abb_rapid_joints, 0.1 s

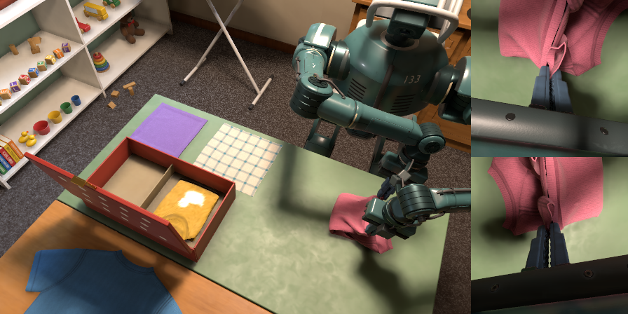R joints 108 -9 -100 97 -86 89 104, 347 93 84, 25 -18 -95, -1 -98 18, 5. L joints 86 30 -79 91 97 -93 -120, 471 83 84, -11 -18 -98, 2 98 -18, 3. Torso joints 284. Base. Camera 993 -67 946, -56 -25 -79, -40 92 -1
T_ROB_R: MoveAbsJ [107.8,-9.1,-99.5,96.9,-85.6,89.4,103.6], vmax, fine, tool0;
T_ROB_R: g_MoveTo 4.8;
T_ROB_L: MoveAbsJ [86.0,30.0,-79.3,90.6,97.2,-92.9,-120.4], vmax, fine, tool0;
T_ROB_L: g_MoveTo 3.4;
Set_torso [284.1];
Set_base [0.0,0.0,0.0];

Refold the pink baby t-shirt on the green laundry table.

T_ROB_R: MoveAbsJ [106.3,-11.4,-101.1,94.6,-86.6,88.8,103.5], vmax, fine, tool0;
T_ROB_R: g_MoveTo 6.5;
T_ROB_L: MoveAbsJ [84.4,31.6,-79.6,91.5,96.0,-91.4,-121.4], vmax, fine, tool0;
T_ROB_L: g_MoveTo 1.1;
Set_base [0.0,0.2,0.0];
